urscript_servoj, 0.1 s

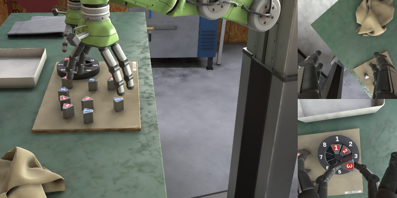R joints 30 3 51 48 141 119 -140, 517 -445 112, 10 -4 -99, -35 -94 0, 126, tips 18 -98 131, 18 104 128, -18 23 148, -18 -23 148. L joints 12 13 84 18 116 153 -127, 565 300 301, 0 0 -100, 64 -77 0, 126, tips 18 74 147, 18 -74 147, -18 -74 147, -18 74 147. Torso joints 842. Base. Camera 737 1212 739, -27 -84 -47, -95 30 1
servoj([0.5262, 0.0601, 0.8881, 0.8435, 2.4530, 2.0816, -2.4456]) # right
rq_move(0) # right
set_thumb([0.018, -0.098, 0.131]) # right
set_index([0.018, 0.104, 0.128]) # right
set_middle([-0.018, 0.023, 0.148]) # right
set_ring([-0.018, -0.023, 0.148]) # right
servoj([0.2104, 0.2210, 1.4630, 0.3182, 2.0217, 2.6670, -2.2131]) # left
rq_move(0) # left
set_thumb([0.018, 0.074, 0.147]) # left
set_index([0.018, -0.074, 0.147]) # left
set_middle([-0.018, -0.074, 0.147]) # left
set_ring([-0.018, 0.074, 0.147]) # left
set_torso([0.842])
set_base([0.000, 0.000, 0.0000])

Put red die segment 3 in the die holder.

servoj([0.5273, 0.0654, 0.8783, 0.8403, 2.4585, 2.0716, -2.4411]) # right
set_index([0.018, 0.104, 0.129]) # right
set_middle([-0.018, 0.005, 0.142]) # right
set_ring([-0.018, -0.005, 0.142]) # right
